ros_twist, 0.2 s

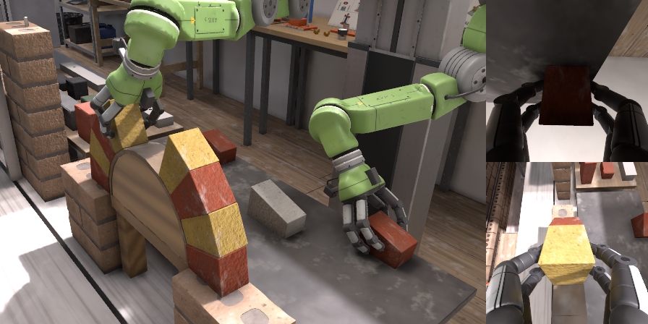R 606 -131 225, 0 -56 -83, -100 0 0, 51, tips 18 -33 146, 18 33 146, -18 33 146, -18 -33 146. L 269 261 30, 0 64 -76, -100 -1 0, 60, tips 18 38 146, 18 -38 146, -18 -38 146, -18 38 146. Base. Camera 958 644 550, -58 -69 -44, -77 64 3

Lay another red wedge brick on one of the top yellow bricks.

right_twist: {linear: {x: 0.000, y: 0.000, z: 0.000}, angular: {x: 0.00, y: 0.00, z: 0.00}}
right_gripper: {position: 0.053}
right_thumb: {thumb_x: 0.000, thumb_y: -0.036, thumb_z: 0.005}
right_index: {index_x: 0.000, index_y: 0.044, index_z: 0.006}
right_middle: {middle_x: 0.000, middle_y: 0.044, middle_z: 0.007}
right_ring: {ring_x: 0.000, ring_y: -0.043, ring_z: 0.006}
left_twist: {linear: {x: 0.000, y: 0.000, z: 0.000}, angular: {x: 0.00, y: 0.00, z: 0.00}}
left_gripper: {position: 0.043}
left_thumb: {thumb_x: 0.000, thumb_y: -0.025, thumb_z: -0.005}
left_index: {index_x: 0.000, index_y: 0.045, index_z: -0.010}
left_middle: {middle_x: 0.000, middle_y: 0.045, middle_z: -0.010}
left_ring: {ring_x: 0.000, ring_y: -0.046, ring_z: -0.010}
cmd_vel: {linear: {x: 0.000, y: 0.000}, angular: {z: 0.00}}
